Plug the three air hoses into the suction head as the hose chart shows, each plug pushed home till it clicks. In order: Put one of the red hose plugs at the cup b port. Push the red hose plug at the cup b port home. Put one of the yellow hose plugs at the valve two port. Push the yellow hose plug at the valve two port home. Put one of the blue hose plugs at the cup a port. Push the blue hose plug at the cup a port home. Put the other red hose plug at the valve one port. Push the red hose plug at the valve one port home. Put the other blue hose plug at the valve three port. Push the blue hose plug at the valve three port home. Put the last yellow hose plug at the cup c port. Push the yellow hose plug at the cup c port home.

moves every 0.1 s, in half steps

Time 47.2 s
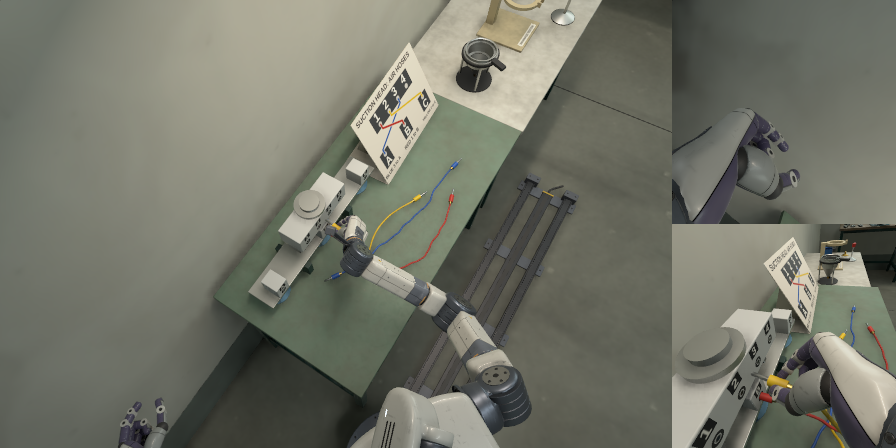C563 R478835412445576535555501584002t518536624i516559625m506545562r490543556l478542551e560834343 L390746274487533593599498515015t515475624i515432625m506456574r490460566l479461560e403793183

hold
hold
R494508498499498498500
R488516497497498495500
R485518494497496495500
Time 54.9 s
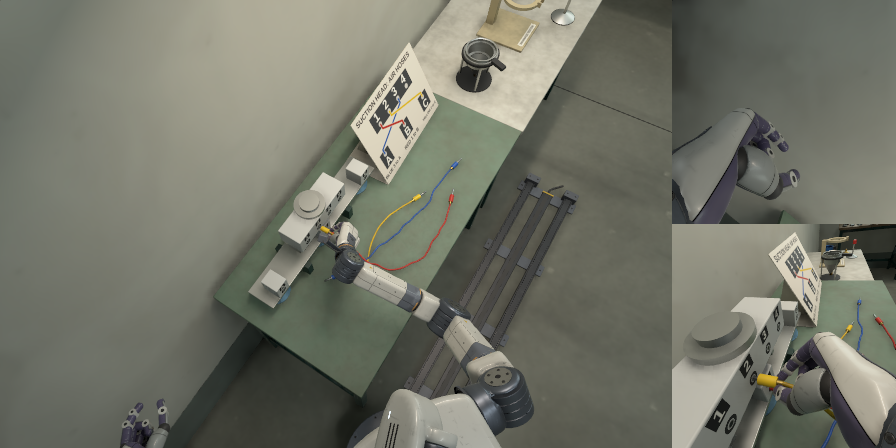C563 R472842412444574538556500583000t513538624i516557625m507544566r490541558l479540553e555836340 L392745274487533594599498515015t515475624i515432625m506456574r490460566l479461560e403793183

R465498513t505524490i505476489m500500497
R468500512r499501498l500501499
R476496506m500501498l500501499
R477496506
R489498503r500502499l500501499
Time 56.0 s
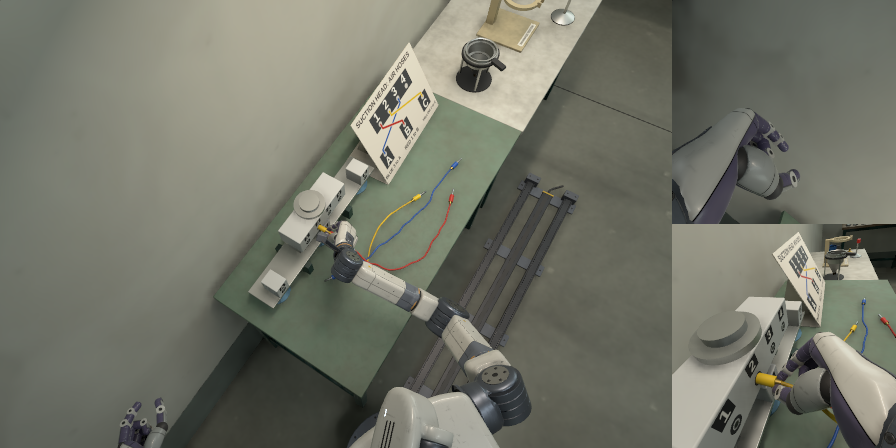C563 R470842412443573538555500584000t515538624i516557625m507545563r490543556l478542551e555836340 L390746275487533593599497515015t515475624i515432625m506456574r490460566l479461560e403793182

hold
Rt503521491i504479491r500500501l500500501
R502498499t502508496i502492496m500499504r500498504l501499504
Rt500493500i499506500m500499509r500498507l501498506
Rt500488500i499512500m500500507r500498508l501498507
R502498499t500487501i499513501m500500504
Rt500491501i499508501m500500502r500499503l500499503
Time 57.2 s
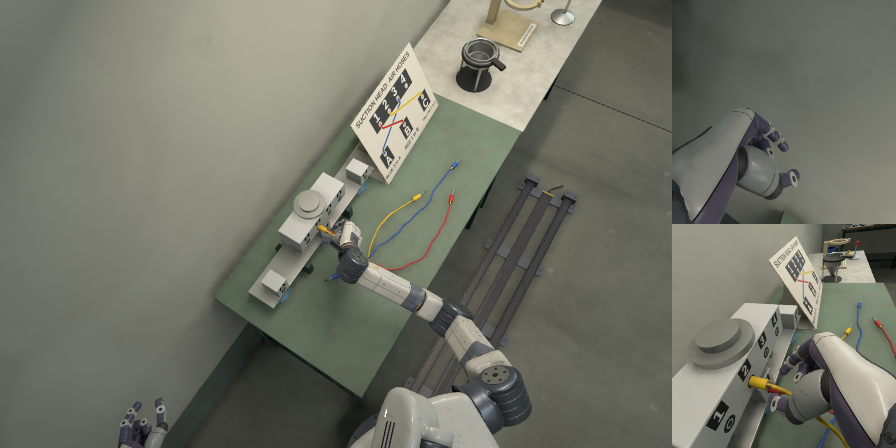C563 R475837410443573537554500584016t515525624i515569626m506544573r490540566l478539559e559837340 L390746274487533593599497515015t515475624i515432625m506456574r490460566l479461560e403793183

R534474483498478499500
R528484489498468499500
R525490493500464500500
R523494492500464500500
R523498494500464500500
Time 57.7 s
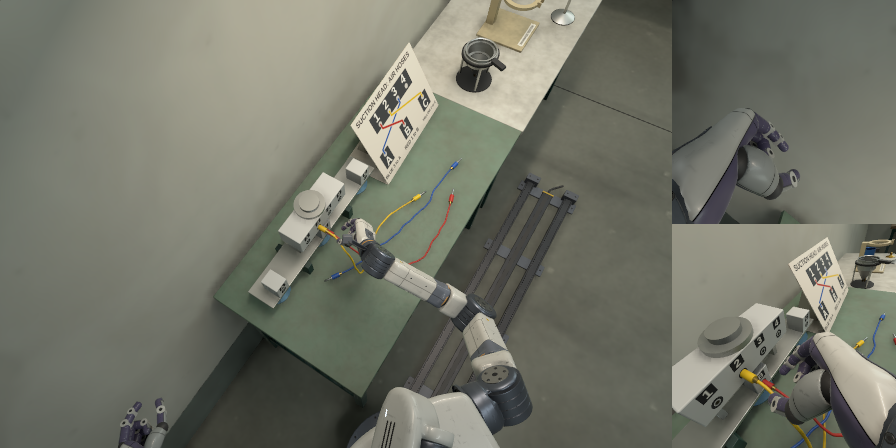C563 R483833405435573520529500596016t515525624i515569626m506544574r490540566l478539559e575836342 L390745274487533593599498515015t515475624i515432625m506456574r490460566l479461560e403793182

R523498494500464500500
R523502494499464502500e564480508
R522506496499462502500e562478507
R521508498500462500500
R521508498500464500500
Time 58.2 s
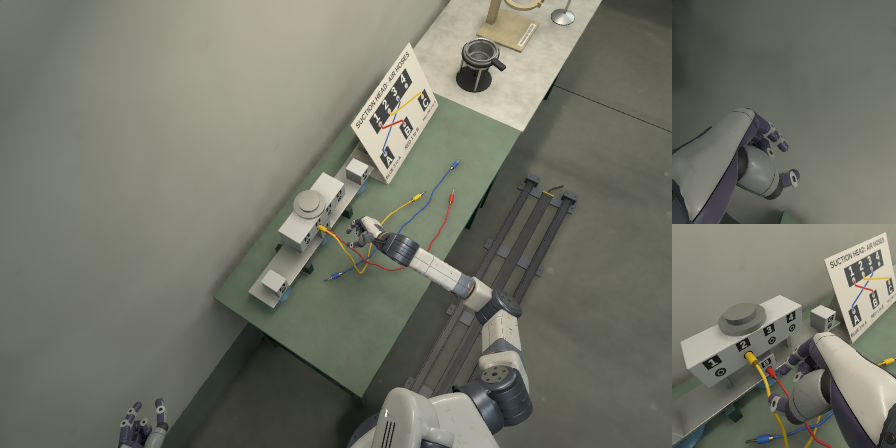C563 R488834403432573496494500600016t515525624i515569626m506544574r490540566l478539559e591831344 L390745274487533593599498515015t515475624i515432625m506456574r490460566l479461560e403793183

R519510497500464500500
R519514497500464500500
R519518497500464500500
R519520497500466500500
R513512497499478502500
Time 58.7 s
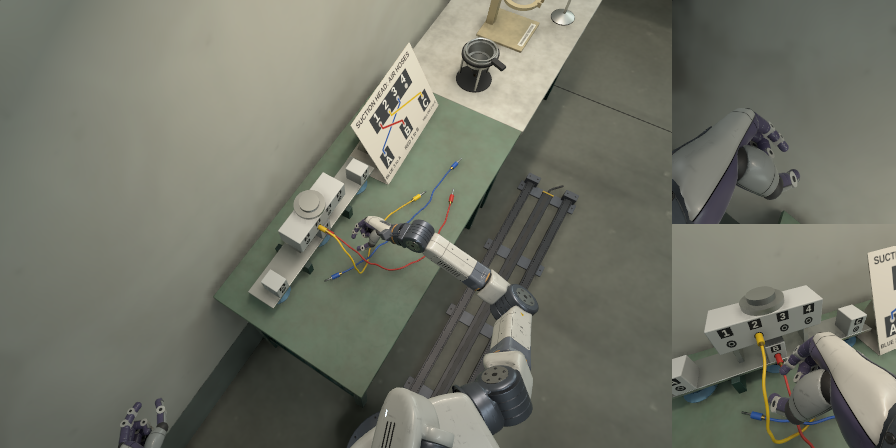C563 R494838401437573474462500592016t515525624i515569626m506544574r490540566l478539559e599825345 L390745274487533593599498515015t515475624i515432625m506456574r490460566l479461560e403793183

hold
hold
hold
R483502487
R466506472
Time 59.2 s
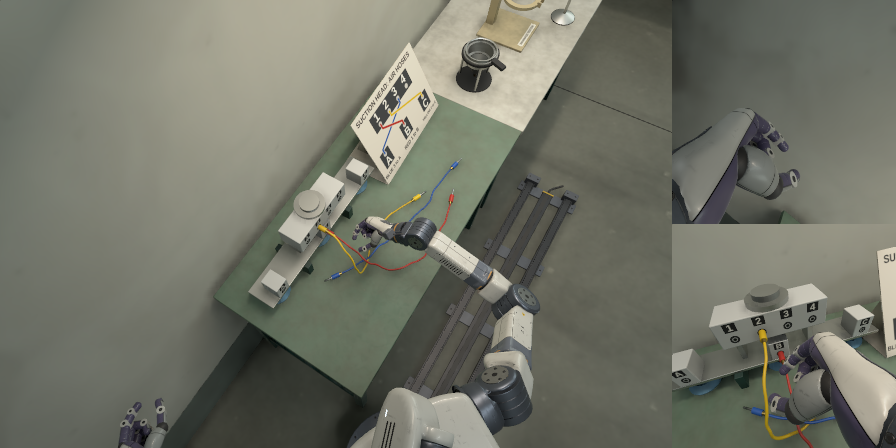C563 R493838400438573472459500591016t515525624i515569626m506544574r490540566l478539559e599825345 L390745274487533593599498515015t515475624i515432625m506456574r490460566l479461560e403793183

R451508459
R441510450
R431512441
R426522438
R436546453
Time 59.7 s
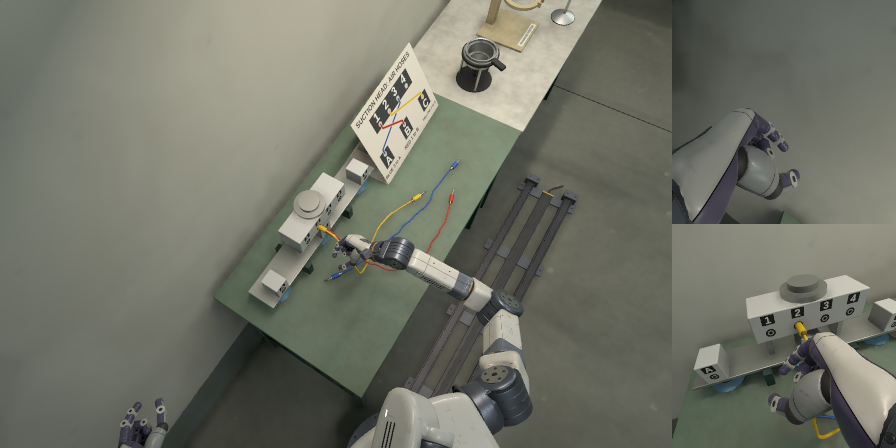C563 R477842386438573472459500591016t515525624i515569626m506544574r490540566l478539559e589832343 L390745274487533593599498515015t515475624i515432625m506456574r490460566l479461560e403792183

R452574472e468528481
R469594491
R486598506500500500500
R498594520
R506586529
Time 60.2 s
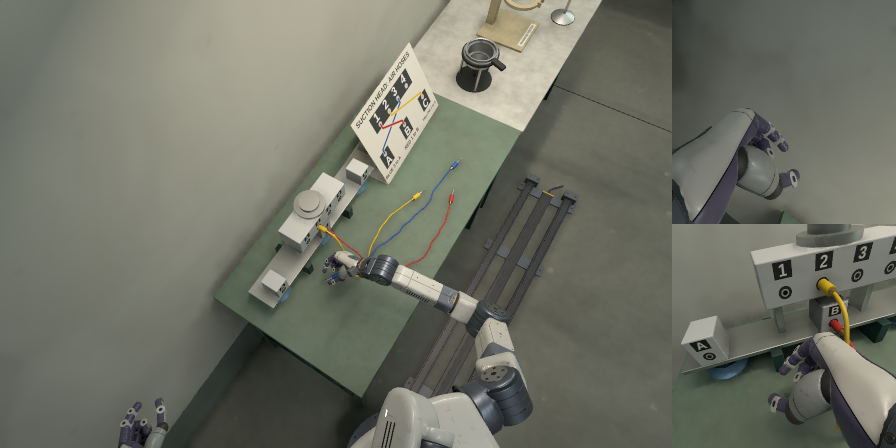C563 R469865384438573471458500591016t515525624i515569626m506544574r490540566l478539559e583839338 L390745274487533593599498515015t515475624i515432625m506456574r490460566l479461560e403792183

R512572530500500500500
R517562528
R518550524l501500501
R515542519l501500500
R513530512
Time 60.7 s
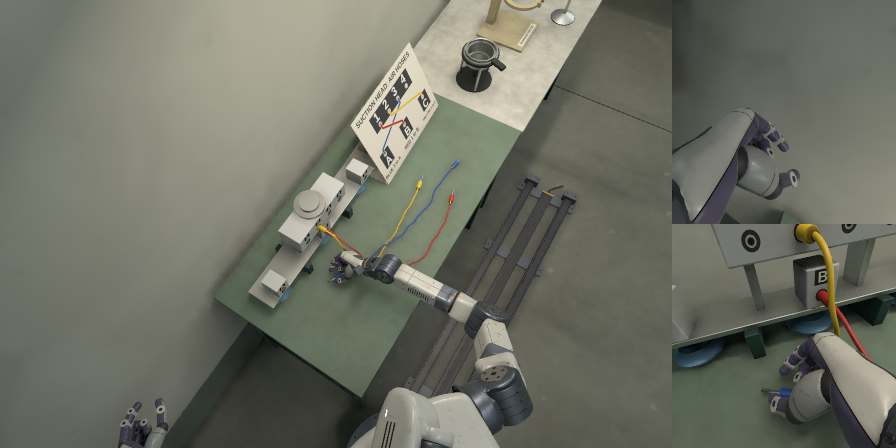C563 R473881391438573471458500591016t515525624i515569626m506544574r490540566l479539560e582839337 L390745274487533593599498515015t515475624i515432625m506456574r490460566l479461560e403792183

R509520505
R508514502
hold
hold
Rt499500501l499500500
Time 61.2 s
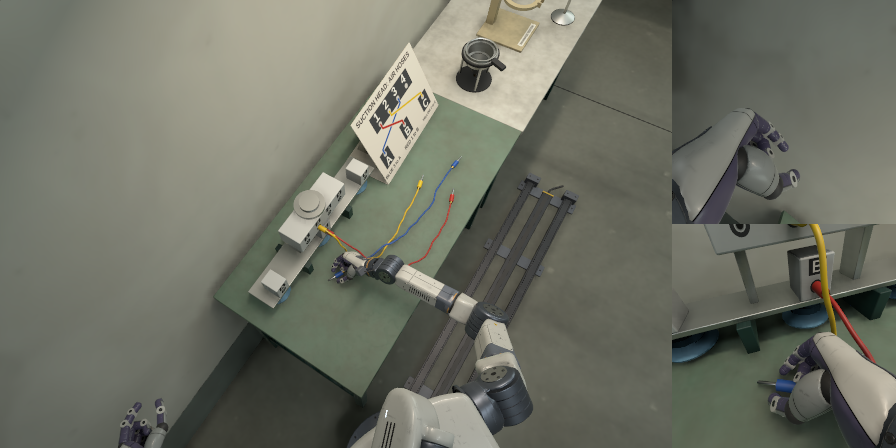C563 R474884392438573472458500591016t516525624i515569626m506544574r490540566l479539559e582839337 L390745274487533593599498515015t515475624i515432625m506456574r490460566l479461560e403792183

R499498502
R500484500
R502468501
R507456504500498500500l501500500
R514454510500494500500
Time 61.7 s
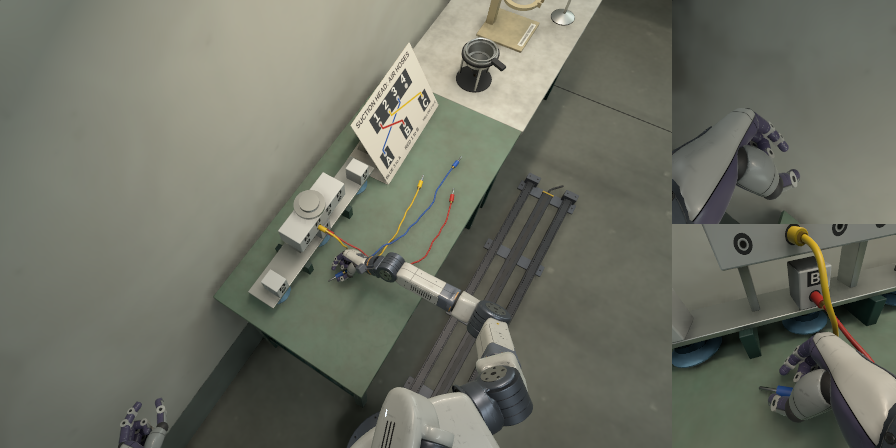C563 R475878392438573471458500591016t515525625i515569626m506544574r490540566l478539559e584838338 L390745274487533593599497515015t515475624i515432625m506456574r490460566l479461560e403793183

R514486510500494500500
R509522507500494500500
R500538500
R494534498500498500500
R493528496
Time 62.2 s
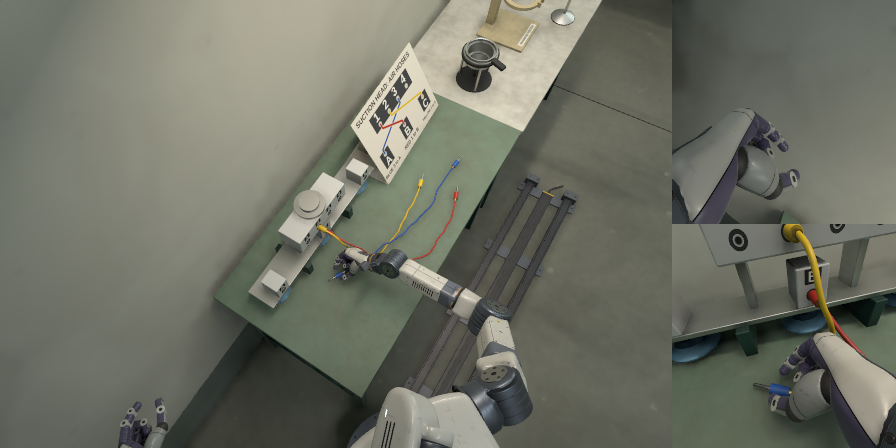C563 R477882393440573469454500589016t515525625i515569626m506544574r490540566l479539560e584837339 L390745274487533593599497515015t515475624i515432625m506456574r490460566l479461560e403792183

R495518496
R499510498
hold
Rt500500499
hold
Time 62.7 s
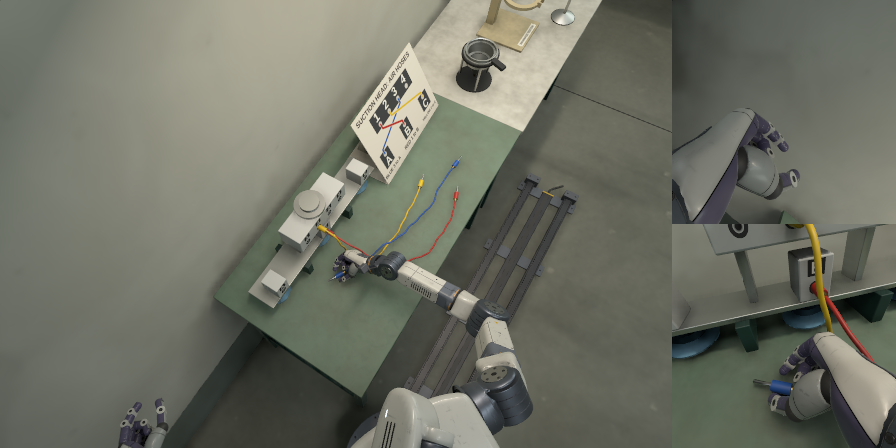C563 R476884393440573469454500589016t515525625i515569626m506544574r490540566l479539560e583838339 L390745274487533593599498515015t515475624i515432625m506456574r490460566l479461560e403792183

R500500500
R500480500
R504460501
R515460506500496500500
R520478510500494500500
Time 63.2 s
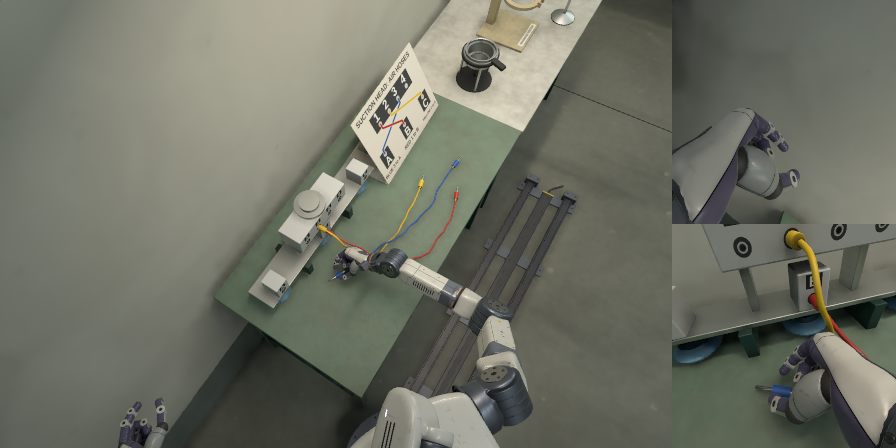C563 R477878393440573468453500588016t515525624i515569626m506544574r490540566l479539560e585836340 L390745274487533593599498515015t515475624i515432625m506456574r490460566l479461560e403793183

R511508505500494500500e506492508
R497532497e492502500
R491536495e487508494
R493528496m500500501
R497514497
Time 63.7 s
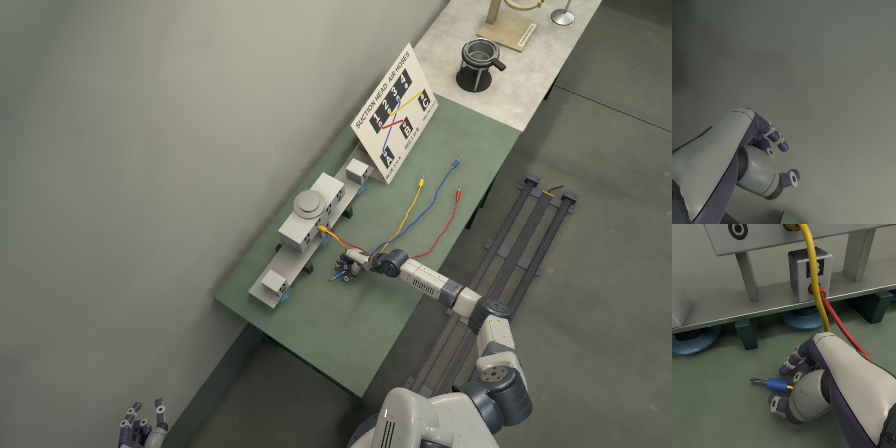C563 R478884393441573466451500587016t515525624i515569626m506544574r490540566l479539560e584837340 L390746274487533593599497515015t515475624i515432625m506456574r490460566l479461560e403793183

hold
R500502500
Rt500500501
Rt500503501i500495500
R500504500t500504500
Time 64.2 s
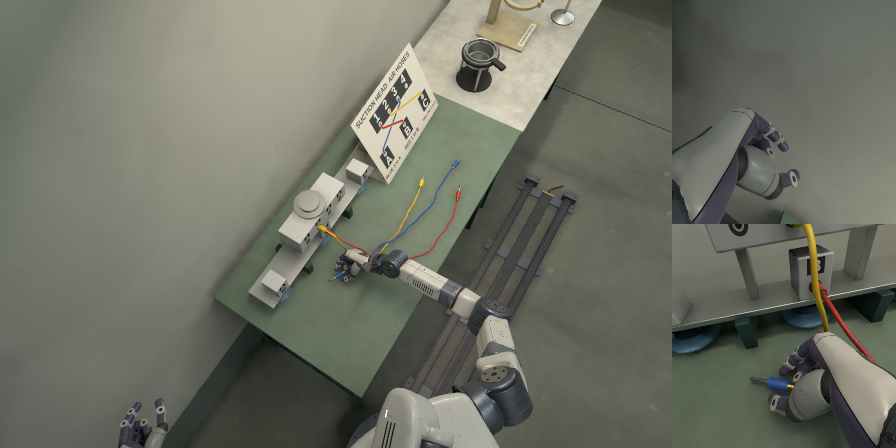C563 R478884393441574467451500587014t516526625i515566626m506543575r490540566l479539560e584837340 L390745274487533593599498515015t515475624i515432625m506456574r490460566l479461560e403793183

Rt499505500i500495500m500500499
Rt499506500i500494500
Ri500494500
Rt499505500i500494500
Rt499506500i501493500
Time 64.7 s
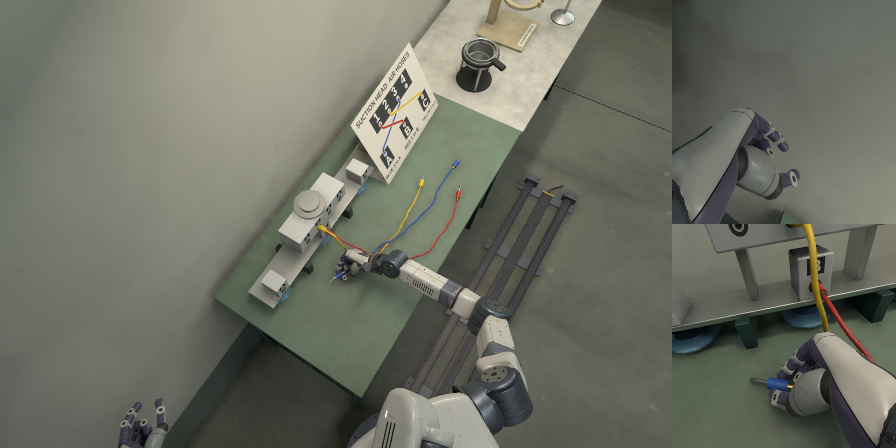C563 R477884393441573467451500587005t516532625i516560626m506543574r490540566l479539560e584837340 L390745274487533593599498515015t515475624i515432625m506456574r490460566l479461560e403793183

Rt499507498i501493498
R500506500t500520493i503480492m500500498r500500498l500501498
Rt502532486i506469485m500500497r500500497l501500497
R500504500t503535484i507467483m500500497
R500496500m500500497r500500497l501500497
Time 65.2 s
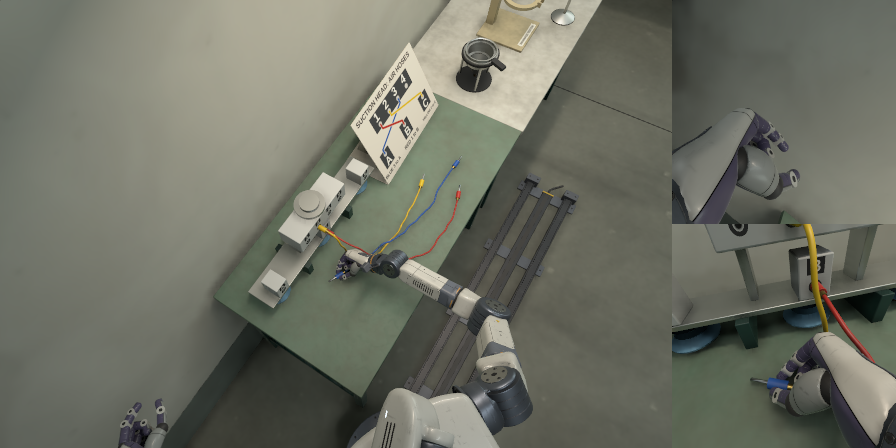C563 R477884393441574467451500587002t516533625i516557626m506544571r490540563l479539557e584837340 L390745274487533593599498515015t515475624i515432625m506456574r490460566l479461560e403793183

R500486500m500500497r500500497
R501470502t502531487i506470486m500500497l500500498
R505462504t501523492i504478491m500500497r500500497l500500498
R503474503t500519494i503481493m500500497l500500498
R500490500t502523492i504478491m500500497r500501497l500501498
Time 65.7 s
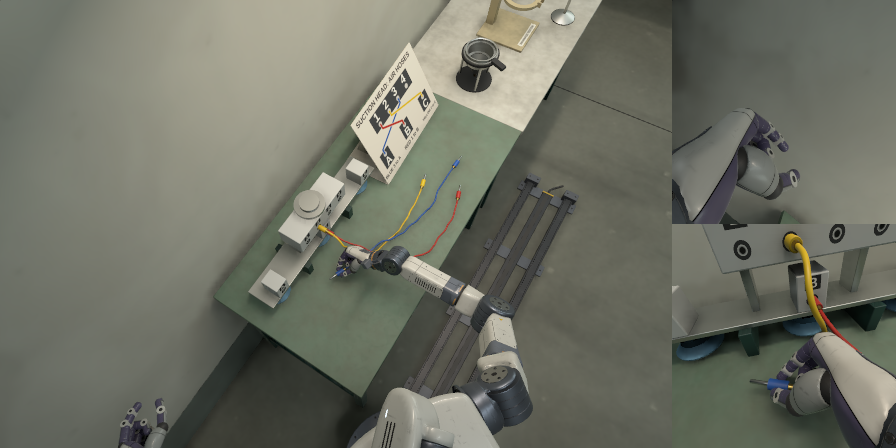C563 R478878393441573467451500587003t515533625i516558626m506544567r490540559l479539553e586835341 L390745274487533593599498515015t515475624i515432625m506456574r490460566l479461560e403793183

Rt503526490i505475489m500500497l500501498
Rt503529488i505472487m500500497r500501498
Rt504532486i506470485m500501498l500501499
R500498500t504533486i506468484m500501498r499501499l500501499
Rt505534485i506467483
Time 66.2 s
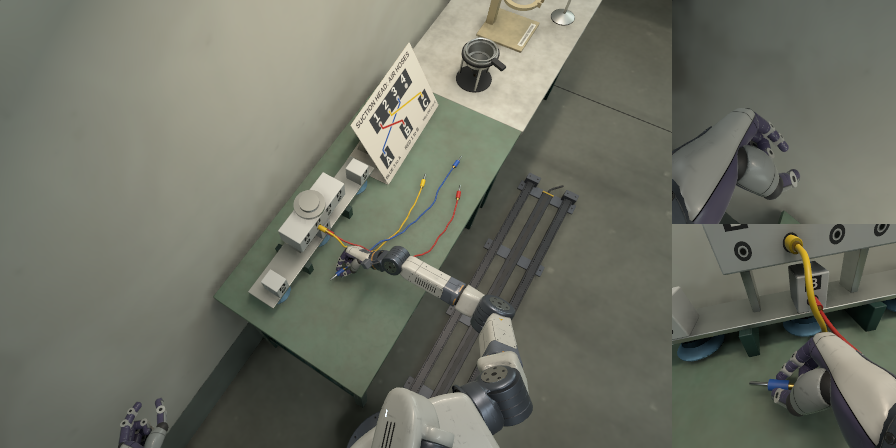C563 R478878393441573467451500587002t514534625i516557626m506545563r490541557l478541551e586835341 L390745274487533593599498515015t515475624i515432625m506456574r490460566l479461560e403792183

Rr499501499l500501499
Rr500501499
hold
hold
hold
R498476491494506500500
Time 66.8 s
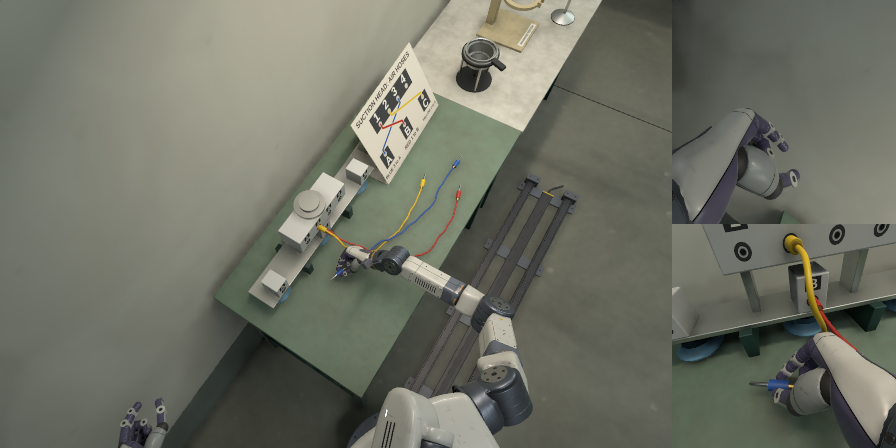C563 R478877393441573466452501588003t513533625i516557626m506545563r490542556l478542551e586835341 L390745274487533593599498515015t515475624i515432625m506456574r490460566l479461560e403793183

R497452481487514501500
R496444476484522499500
R496448476480526498500
R496452476476528497500
R494456476475530499500
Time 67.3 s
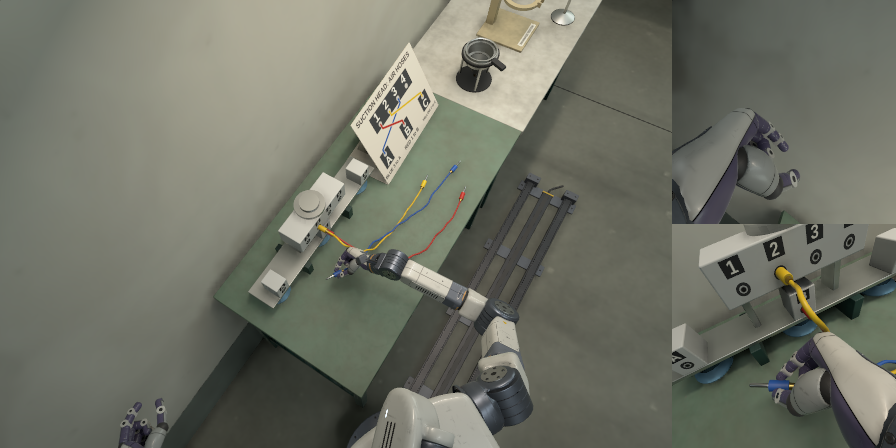C563 R477863387433567468473518595002t512534625i516557626m506545563r490542556l478542551e589837339 L390745274487533593599498515015t515475624i515432625m506456574r490460566l479461560e403793183

R493460475475530499500
R491462473475530499500
R489464472475530499500
R488468470476528497500
R485474467476528497500
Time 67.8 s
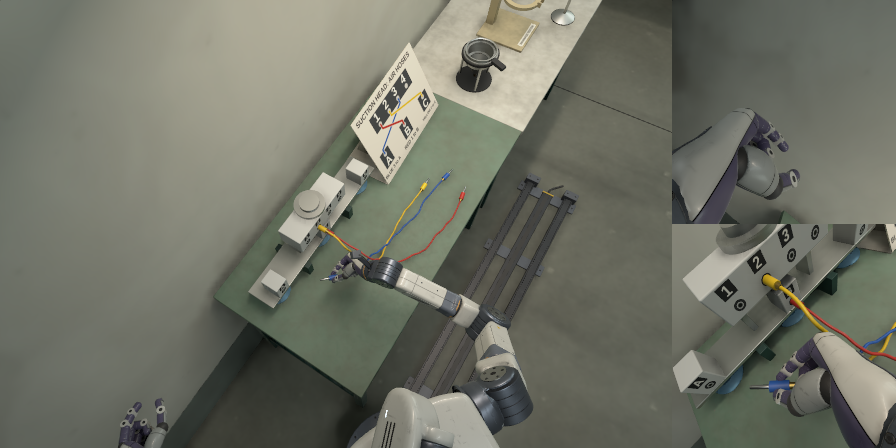C563 R474853379425561474500540592002t511534625i516557626m506545563r490542556l478542551e583840336 L390745274487533593599498515015t515475624i515432625m506456574r490460566l479461560e403793183

R481478464475528499500
R480484461475530499500t507531487i505471485r500501500
R475492462477530500500t507528489i505473488
R469500464477528500500t507520494i503481493r500501499e451512484
R462506466475528499500t507518495i502483494e444510484
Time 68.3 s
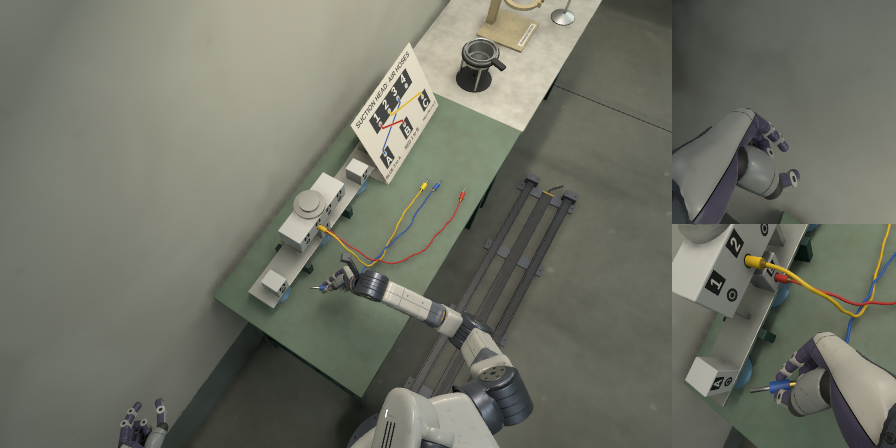C563 R467850370418555483524559577002t510534625i518557627m506545563r490543556l478542551e571845331 L390745274487533593599498515015t515475624i515432625m506456574r490460566l479461560e403792183

R454512479475530499500t508518495e440504491
R448520492478528498500e446492508
R450522507482522499500e459480522
R456522515488514499500t506520493i503481492e468478524
R466518517t506523492i504478491e475484516
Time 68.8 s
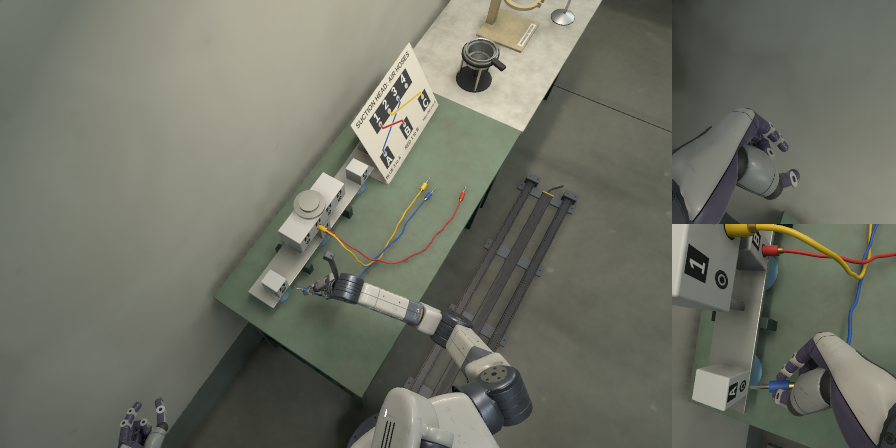C563 R454855370416554491539570559003t511533625i516557626m506545562r490543555l478542550e558842333 L390746274487533593599498515015t515475624i515432625m506456574r490460566l479461560e403792183

R475514514t506526490i505475489e481492507
R487506509500500500500t506525491i505477490e491496502
Rt505518494i503483493e498498499
R500500500
hold
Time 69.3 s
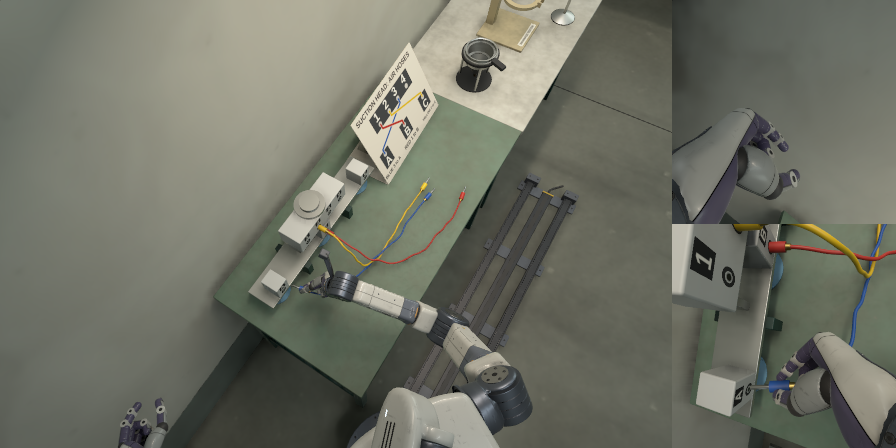C563 R452857372416554491539570559003t511533625i516557626m506545562r490543555l478542550e555841334 L390745274487533593599498515015t515475624i515432625m506456574r490460566l479461560e403792183

hold
hold
R496500499494510492500
R492502498490518485500
R490502499489520480500t505520494i503481493
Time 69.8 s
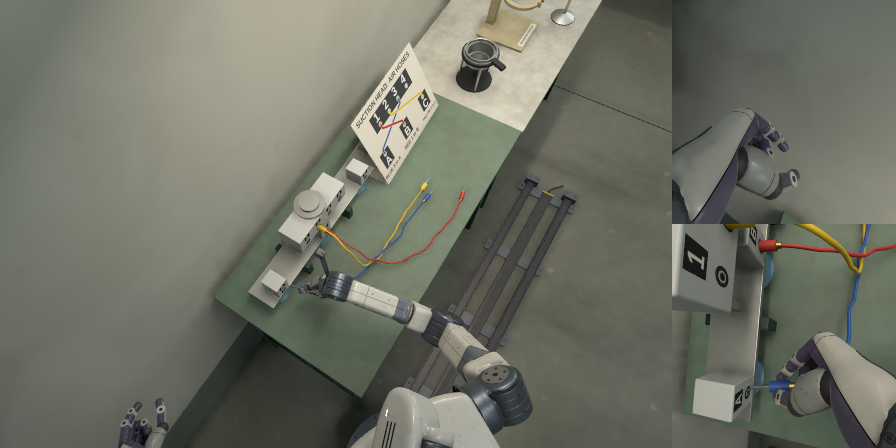C563 R451857372420560495549570552003t511533625i516557626m506545562r490543555l478542550e551840334 L390745274487533593599498515015t515475624i515432625m506456574r490460566l479461560e403792183

R490504499489520480500t505519495i503483494
R490502499488520482500
R490502499488520482500t505518494i503482493
R494500500493514488500
hold
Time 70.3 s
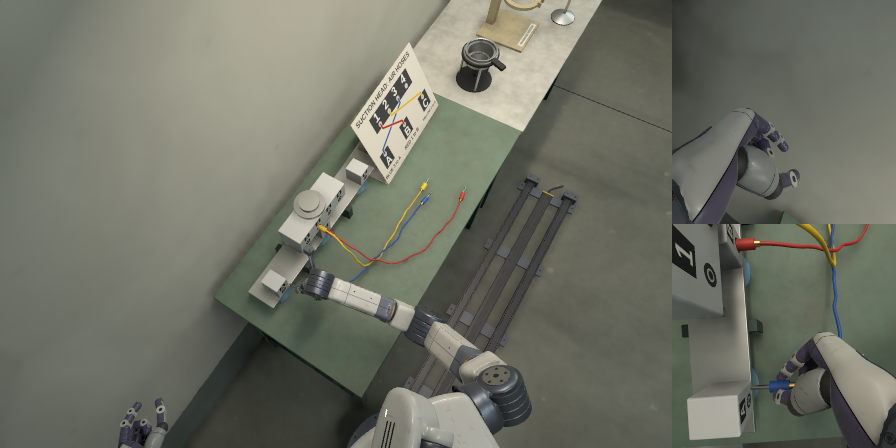C563 R449858372429570501566566537003t511533625i516557626m506545562r490543555l478542550e539835334 L390746274487533593599497515015t515475624i515432625m506456574r490460566l479461560e403792183

hold
hold
R495506495
R489512488
R488514484
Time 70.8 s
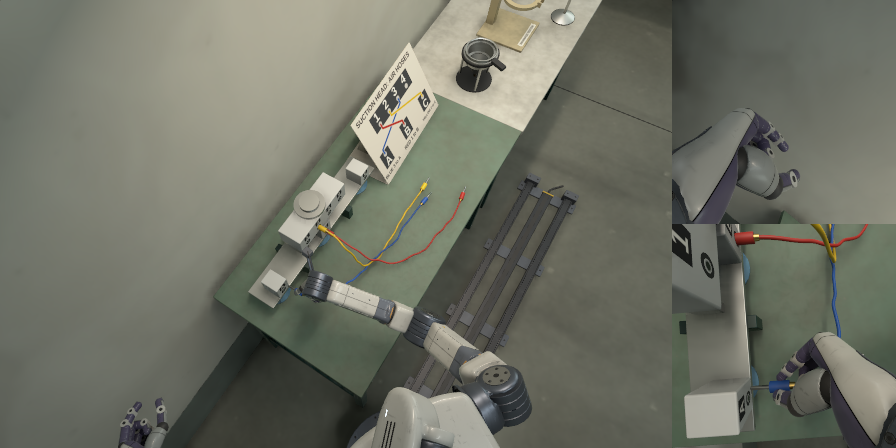C563 R447860370429570501565566537003t511533625i516557626m506545562r490543555l478542550e539835334 L390745274487533593599498515015t515475624i515432625m506456574r490460566l479461560e403792183

R488514484500498500500
R487514486e499500502
R489512487e502496507
R496506493
R499502498
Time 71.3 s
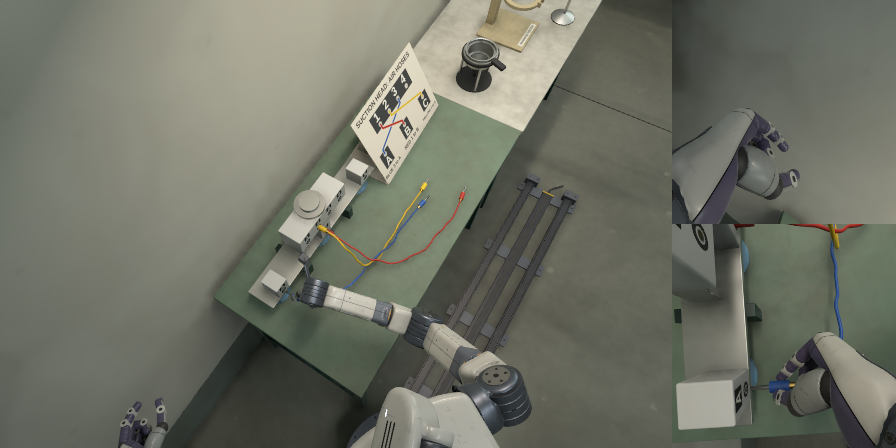C563 R445863367429570501565566538003t511533625i516557626m506545562r490543555l478542550e538835333 L390745274487533593599498515015t515475624i515432625m506456574r490460566l479461560e403792183

hold
hold
hold
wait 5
R498500501
R495500503
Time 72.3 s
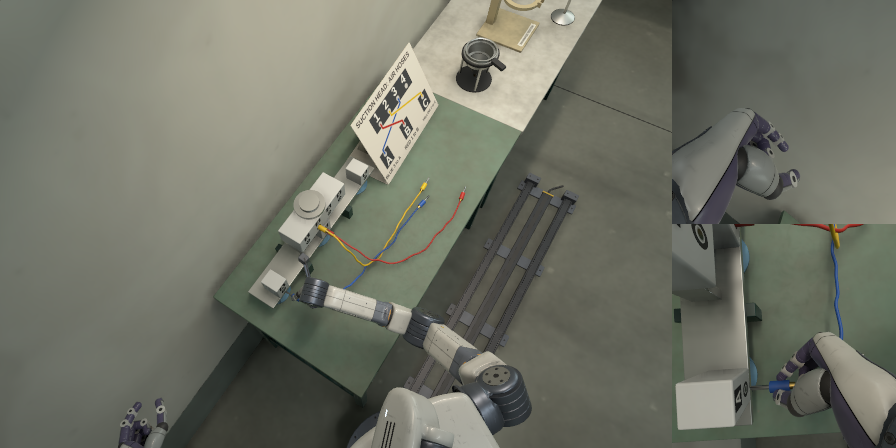C563 R445863367429570500565566538003t511533625i516557626m506545562r490543555l478542550e538835333 L390745274487533593599498515015t515475624i515432625m506456574r490460566l479461560e403793183

R495500503e501490511
R493500504e501486517
R494500507e498486514
Re498492508
R497500503t507521493i504479492
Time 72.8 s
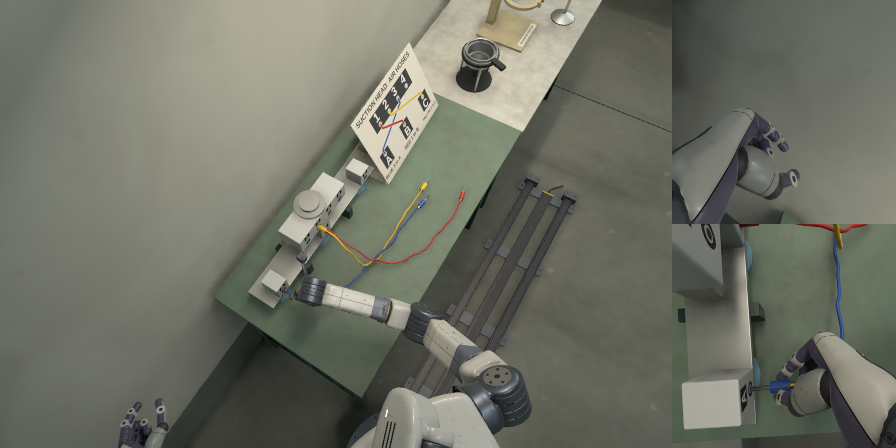C563 R444863368429570500565566538003t510533625i516557626m506545562r490543555l478542550e538832336 L390745274487533593599498515015t515475624i515432625m506456574r490460566l479461560e403792183

Rt507524492i504476490
Rt507527490i504474488
Rt508528489i502472486
Rt509526490i502473487
Rt509518494i502481492
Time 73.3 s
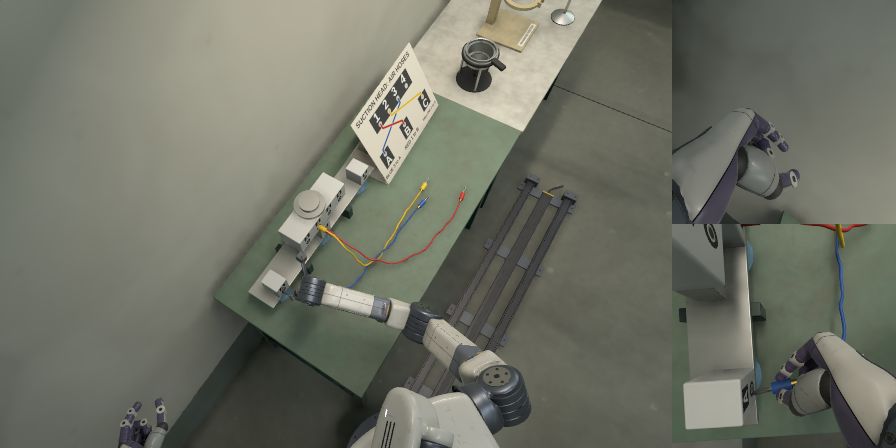C563 R443863368429570500565566538000t507536624i517556626m506545562r490543555l478542550e537832336 L390746274487533593599497515015t515475624i515432625m506456574r490460566l479461560e403793183

Rt509516496i502484494
hold
R500500500
R505500497
R515500492
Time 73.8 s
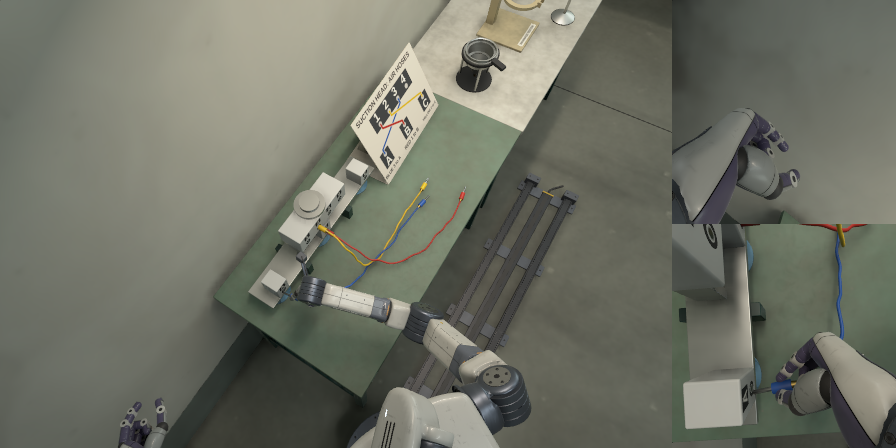C563 R444863368429570500565566538001t507535624i516556626m506545562r490543555l478542550e538833336 L390746274487533593599497515015t515475624i515432625m506456574r490460566l479461560e403792183

R518494501
R514482518
R512476524
R515480519
R514488510
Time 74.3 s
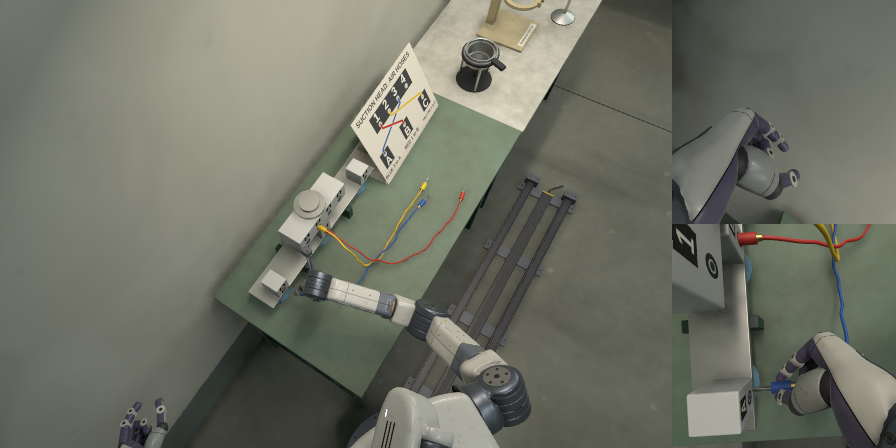C563 R448859371429570500565566538001t508534625i516556626m506545562r490543555l478542550e541832338 L390746274487533593599497515015t515475624i515432625m506456574r490460566l479461560e403793183

R507494504
Rt507518494
hold
hold
R500500500503500505500
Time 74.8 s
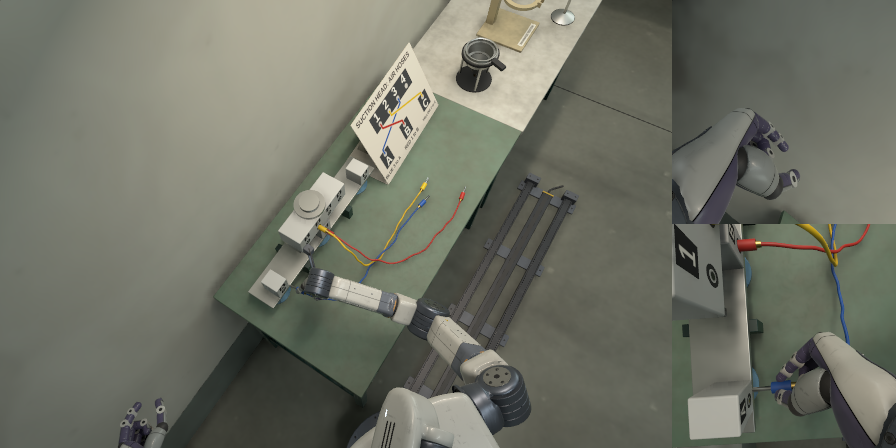C563 R449858372429570500565566538001t508534624i516556626m506545562r490543555l478542550e541832339 L390746274487533593599497515015t515475624i515432625m506456574r490460566l479461560e403793183

R499498502506500508500
R499498502506502510500
R499498502506502510500
R500500500t506518495
hold
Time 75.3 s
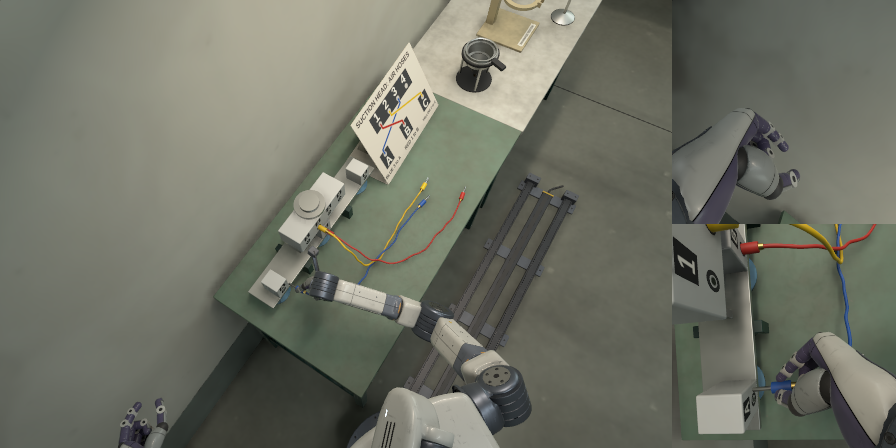C563 R449857372424565504560569541001t508534624i516556626m506545562r490543555l478542550e544834338 L390745274487533593599498515015t515475624i515432625m506456574r490460566l479461560e403793183

hold
hold
hold
R495506495500502500500
R491512487501504502500t505518494
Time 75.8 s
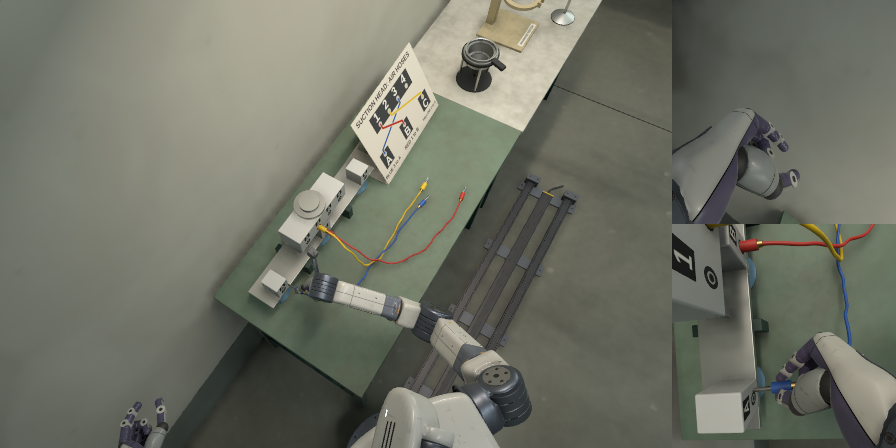C563 R448858372424564505561569540001t508534624i516556626m506545562r490543555l478542550e544835337 L390745274487533593599498515015t515475624i515432625m506456574r490460566l479461560e403792183

R490516485501504502500
R490516485502504501500
R489516487502506501500e495504495
R489514487
R494508492499502502500
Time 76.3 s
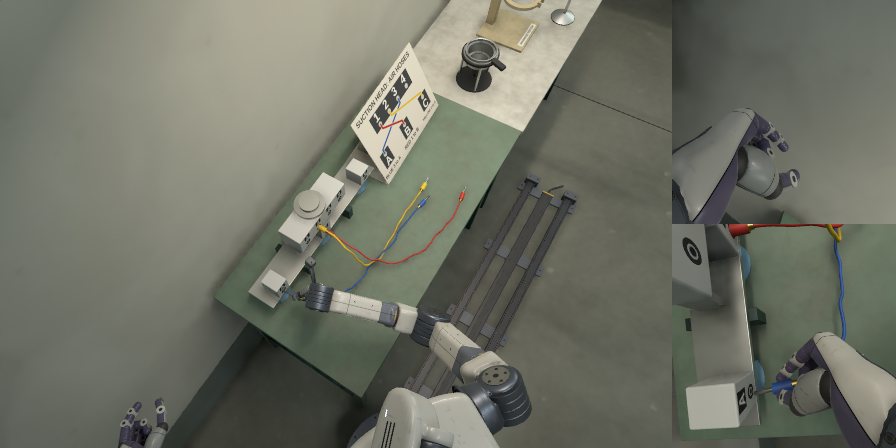C563 R445862368423563509561569539000t506535624i516556626m506545562r490543555l478542550e543836335 L390745274487533593599498515015t515475624i515432625m506456574r490460566l479461560e403793183

hold
hold
hold
R500500500499502498500
R498500499499504498500
R498500499499506498500
